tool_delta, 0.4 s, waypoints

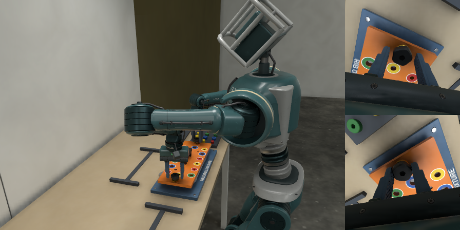R 106 616 1351, 0 100 0, 79 0 -61, 33. L -12 616 1006, -1 100 0, -99 -1 13, 46. Base. Camera 699, -1 34 94, 100 4 0

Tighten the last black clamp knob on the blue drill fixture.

R500500500500501500511 L500500500500500499498 B500500500
